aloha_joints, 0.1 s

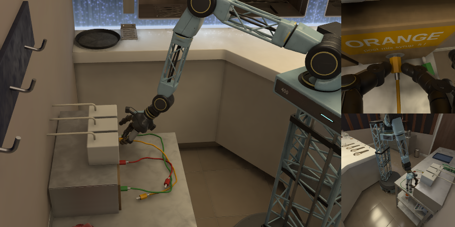R joints 57 72 13 99 -4 -27 70, 621 -543 916, 52 -36 -78, -56 -83 1, 14, tips 0 -23 175, 30 94 176, 0 14 177, -30 95 176. Torso joints 810. Base. Camera 1281 847 2105, -45 -69 -56, -85 52 4
[1.003, 1.250, 0.228, 1.734, -0.063, -0.476, 1.222, 0.09, 0.000, -0.023, 0.175, 0.030, 0.094, 0.176, 0.000, 0.014, 0.177, -0.030, 0.095, 0.176, 0.810, 0.000, 0.000, 0.000]

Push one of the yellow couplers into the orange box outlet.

[0.993, 1.256, 0.228, 1.705, -0.054, -0.462, 1.222, 0.00, 0.000, 0.001, 0.165, 0.030, 0.094, 0.177, 0.000, -0.021, 0.158, -0.030, 0.095, 0.176, 0.810, 0.000, 0.000, 0.000]
